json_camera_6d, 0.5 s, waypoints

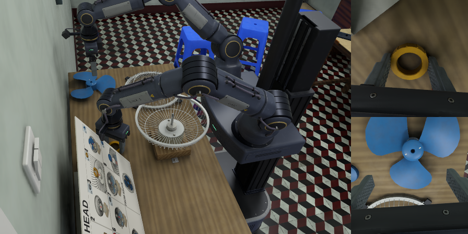R -347 -221 1250, -9 71 70, -28 -69 67, 110. L -226 110 1096, -8 71 70, -92 -32 22, 54. Base. Camera 1678, 9 -71 -70
{"right": {"position": [-0.347, -0.221, 1.250], "rotation": [-0.957, 0.136, -0.255, -0.276, -0.690, 0.669], "gripper": 0.110}, "left": {"position": [-0.226, 0.110, 1.096], "rotation": [-0.380, 0.624, -0.683, -0.921, -0.323, 0.218], "gripper": 0.054}, "base": [0.000, 0.000, 0.000]}

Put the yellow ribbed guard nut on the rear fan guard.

{"right": {"position": [-0.347, -0.221, 1.250], "rotation": [-0.957, 0.136, -0.255, -0.276, -0.691, 0.668], "gripper": 0.110}, "left": {"position": [-0.193, -0.010, 0.981], "rotation": [-0.325, 0.642, -0.695, -0.942, -0.287, 0.176], "gripper": 0.033}, "base": [0.000, 0.000, 0.001]}
